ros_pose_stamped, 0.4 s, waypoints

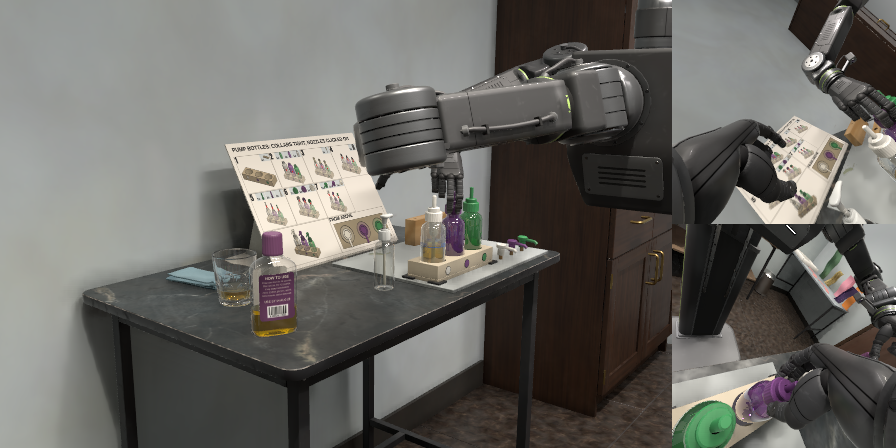R 440 -57 142, 1 -2 -100, -58 81 -2, 24, tips 12 20 104, 20 57 105, 4 57 104, -8 33 51, -18 33 46. L 474 140 222, 48 -43 -77, -57 52 -64, 25, tips 6 -21 104, 17 -79 105, 5 -37 53, -9 -36 47, -18 -35 42. Base. Camera -310 1153 397, 65 -73 -20, -75 -66 -1
right_pose: {position: {x: 0.4398, y: -0.0571, z: 0.1420}, orientation: {x: -0.306, y: 0.952, z: -0.011, w: 0.002}}
right_gripper: {position: 0.0244}
right_thumb: {thumb_x: 0.0118, thumb_y: 0.0198, thumb_z: 0.1041}
right_index: {index_x: 0.0202, index_y: 0.0568, index_z: 0.1050}
right_middle: {middle_x: 0.0037, middle_y: 0.0567, middle_z: 0.1043}
right_ring: {ring_x: -0.0082, ring_y: 0.0334, ring_z: 0.0511}
right_little: {little_x: -0.0177, little_y: 0.0328, little_z: 0.0458}
left_pose: {position: {x: 0.4738, y: 0.1401, z: 0.2222}, orientation: {x: -0.380, y: 0.860, z: -0.312, w: 0.140}}
left_gripper: {position: 0.0245}
left_thumb: {thumb_x: 0.0059, thumb_y: -0.0208, thumb_z: 0.1041}
left_index: {index_x: 0.0174, index_y: -0.0785, index_z: 0.1048}
left_middle: {middle_x: 0.0050, middle_y: -0.0374, middle_z: 0.0526}
left_ring: {ring_x: -0.0087, ring_y: -0.0360, ring_z: 0.0471}
left_little: {little_x: -0.0175, little_y: -0.0350, little_z: 0.0424}
base: {forward: 0.0000, left: 0.0000, turn_left: 0.000}

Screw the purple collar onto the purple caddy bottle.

right_pose: {position: {x: 0.4403, y: -0.0548, z: 0.1371}, orientation: {x: 0.147, y: 0.989, z: -0.005, w: 0.003}}
right_gripper: {position: 0.0116}
right_thumb: {thumb_x: 0.0145, thumb_y: 0.0261, thumb_z: 0.1032}
right_index: {index_x: 0.0194, index_y: 0.0533, index_z: 0.1042}
right_middle: {middle_x: 0.0058, middle_y: 0.0558, middle_z: 0.1044}
right_ring: {ring_x: -0.0082, ring_y: 0.0343, ring_z: 0.0480}
right_little: {little_x: -0.0177, little_y: 0.0338, little_z: 0.0438}
left_pose: {position: {x: 0.4743, y: 0.1403, z: 0.2221}, orientation: {x: -0.381, y: 0.859, z: -0.312, w: 0.140}}
left_gripper: {position: 0.0246}
left_thumb: {thumb_x: 0.0060, thumb_y: -0.0209, thumb_z: 0.1041}
left_index: {index_x: 0.0174, index_y: -0.0784, index_z: 0.1048}
left_middle: {middle_x: 0.0050, middle_y: -0.0374, middle_z: 0.0525}
left_ring: {ring_x: -0.0090, ring_y: -0.0352, ring_z: 0.0468}
left_little: {little_x: -0.0179, little_y: -0.0350, little_z: 0.0424}
base: {forward: 0.0000, left: 0.0001, turn_left: 0.000}
